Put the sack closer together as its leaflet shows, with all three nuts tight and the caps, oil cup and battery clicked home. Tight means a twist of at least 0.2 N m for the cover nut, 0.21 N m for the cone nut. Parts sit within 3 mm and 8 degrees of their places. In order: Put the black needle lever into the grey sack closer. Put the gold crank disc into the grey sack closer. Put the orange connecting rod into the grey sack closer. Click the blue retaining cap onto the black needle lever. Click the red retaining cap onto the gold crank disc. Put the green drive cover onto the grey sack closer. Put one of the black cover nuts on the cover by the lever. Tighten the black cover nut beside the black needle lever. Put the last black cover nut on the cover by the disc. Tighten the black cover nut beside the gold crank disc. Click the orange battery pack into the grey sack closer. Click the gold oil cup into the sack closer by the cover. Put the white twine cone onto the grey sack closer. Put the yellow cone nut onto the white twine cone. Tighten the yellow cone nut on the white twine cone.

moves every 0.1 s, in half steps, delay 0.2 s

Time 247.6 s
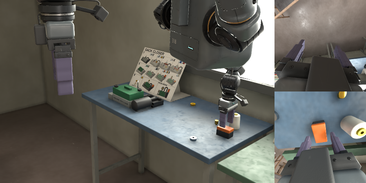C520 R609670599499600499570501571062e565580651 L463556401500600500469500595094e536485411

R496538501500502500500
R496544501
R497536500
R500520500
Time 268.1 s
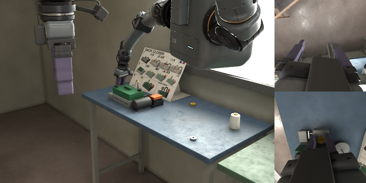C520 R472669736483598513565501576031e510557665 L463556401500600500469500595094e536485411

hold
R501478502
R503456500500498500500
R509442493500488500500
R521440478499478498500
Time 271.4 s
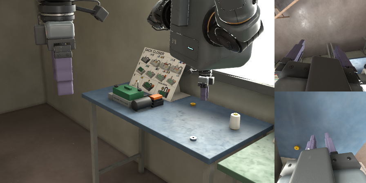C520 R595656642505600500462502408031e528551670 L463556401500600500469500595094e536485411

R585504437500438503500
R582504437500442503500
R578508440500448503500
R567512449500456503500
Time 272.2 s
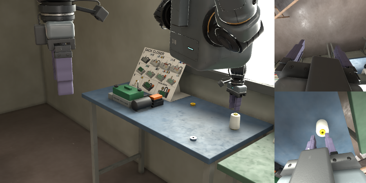C520 R627659619500600502539502408031e566570657 L463556401500600500469500595094e536485411

hold
hold
R500500500500500500538
hold
hold
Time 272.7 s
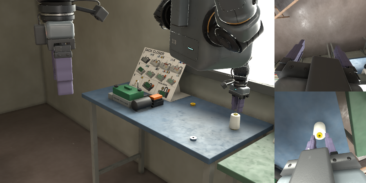C520 R629660617500600502543502410031e569571655 L463556401500600500469500595094e536485411

hold
hold
hold
hold
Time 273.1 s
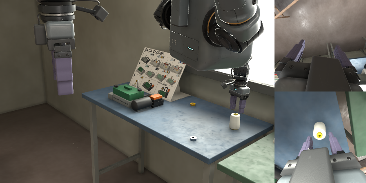C520 R629660617500600502543502410059e569571655 L463556401500600500469500595094e536485411

R498512501
R495528504
R494542505
R497548502
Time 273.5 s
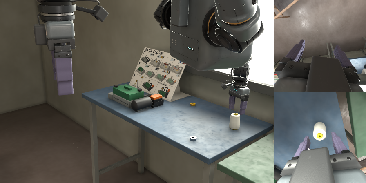C520 R629662618500600502543502410069e569572655 L463556401500600500469500595094e536485411

R498544501
R498532501
R498516501
hold
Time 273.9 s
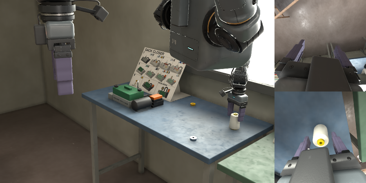C520 R628672618500600502543502410069e569575653 L463556401500600500469500595094e536485411

hold
R500500500500500500460
R500500500500500500460
R500500500500500500460
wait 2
R500500500500500500460
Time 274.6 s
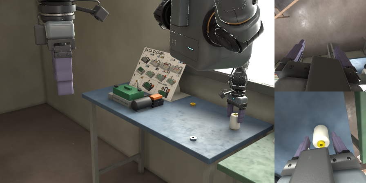C520 R628673618500600502543502410069e568576653 L463556401500600500469500595094e536485411

R500500500500500500490
R500500500500500500490
R500500500500500500490
R500484500
R498462501
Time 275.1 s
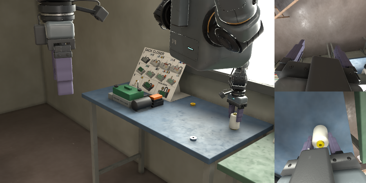C520 R628673618500600502543502410047e568576653 L463556401500600500469500595094e536485411

R500446503
R501440502
R503456500
hold
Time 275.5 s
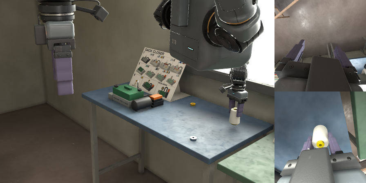C520 R628664619500600502543502410047e568573655 L463556401500600500469500595094e536485411

R498498501
hold
hold
R489498509
R475496523
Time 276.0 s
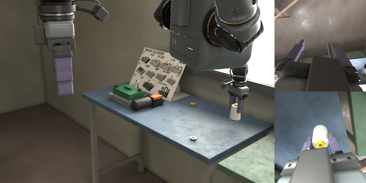C520 R628660619500600502543502410047e568571656 L463556401500600500469500595094e536485411

R454494542500502500500
R438490557500504500500
R429486565500504500500
R424486568498504501500
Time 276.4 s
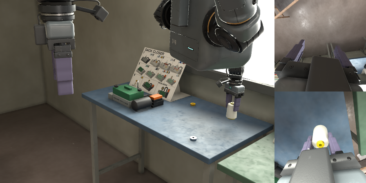C520 R623660624500600502542502409047e562569659 L463556401500600500469500595094e536485411

R423486570498504501500
R423486570500506500500
R423486567500506500500
R422488565500504500500
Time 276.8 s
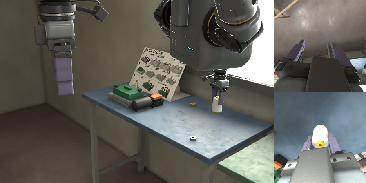C520 R606657639500600502539502408047e544560667 L463556401500600500469500595094e536485411

R420488567500504500500
R420490569500506500500
R419488572500506500500
R421484574500506500500
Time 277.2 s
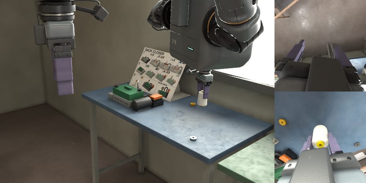C520 R589654653500600502536502407047e526550670 L463556401500600500469500595094e536485411

R421484574500506500500
R421484571500506500500
R421486568500504500500
R423488570500504500500
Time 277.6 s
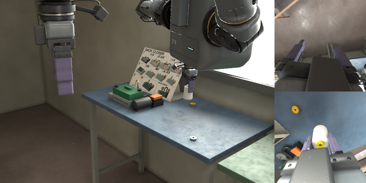C520 R572651670500600501531501405047e511538668 L463556401500600500469500595094e536485411

R423490570501506502500
R425488570501506502500
R425486573500506500500e481468489
R422484575500506500500
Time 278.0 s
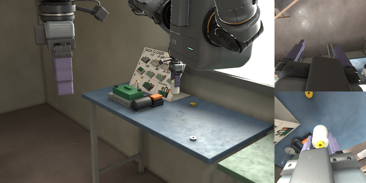C520 R555649685500600501527502404047e502530665 L463556401500600500469500595094e536485411

R421484574502504499500
R421486571502504499500
R423484570501506502500
R422482572501506502500
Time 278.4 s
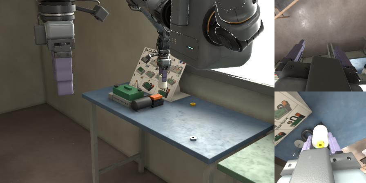C520 R538646701500600501523501403047e499525663 L463556401500600500469500595094e536485411

R422482572500504500500
R421484571500504500500
R427490566
R432496559501504502500
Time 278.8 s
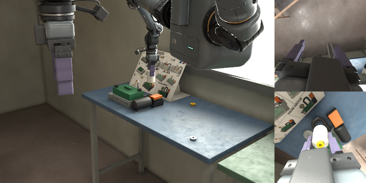C520 R521642717500600501519501402047e499524663 L463556401500600500469500595094e536485411

R445500549
R454502539
R473506524
R489510509
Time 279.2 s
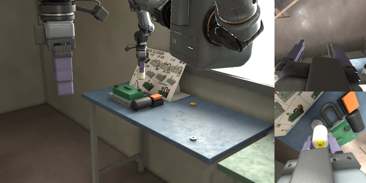C520 R507641731500600501516501401047e503530665 L463556401500600500469500595094e536485411

R498510501
R500506500
R500502500500502500500
hold
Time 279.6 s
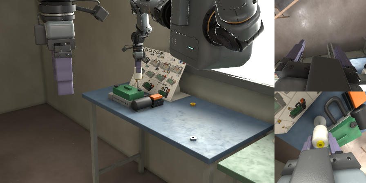C520 R503643734500600502516502401047e505533666 L463556401500600500469500595094e536485411

R500500500
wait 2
R501500502
R500502503
R500506503
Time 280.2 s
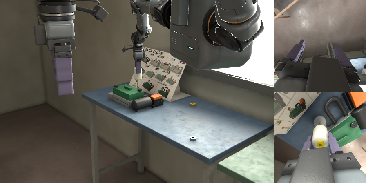C520 R503643734500600502516502401047e506534666 L463556401500600500469500595094e536485411

R498508501
R500510500
R500512500
R500510500
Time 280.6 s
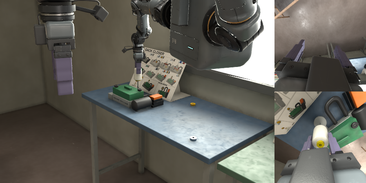C520 R503645734500600502516502401047e506535667 L463556401500600500469500595094e536485411

R500506500
R500504503
hold
hold
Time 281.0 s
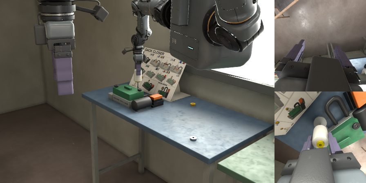C520 R503647734500600502516502401047e507536667 L463556401500600500469500595094e536485411

hold
hold
R500516500
R502538499
R500556497
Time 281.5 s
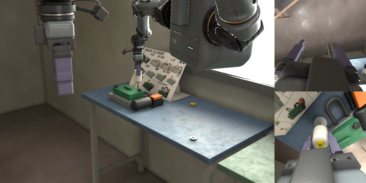C520 R503647734500600502516502401047e507537667 L463556401500600500469500595094e536485411

R500566500
R500564500
R500554500
R498538501
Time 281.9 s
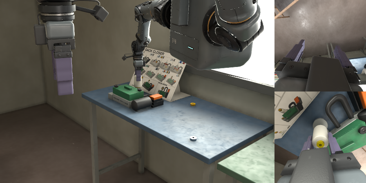C520 R503658734500600501516501401047e512546668 L463556401500600500469500595094e536485411

R500526500
R500514500
hold
hold
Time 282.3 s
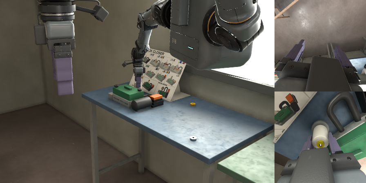C520 R503668734500600501516501401047e515555667 L463556401500600500469500595094e536485411

hold
R500502500500498500514
R500502500500498500513
R500502500500500500500
hold
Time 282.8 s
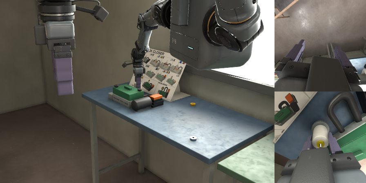C520 R503668734500600502516502401047e515555667 L463556401500600500469500595094e536485411

hold
hold
hold
hold
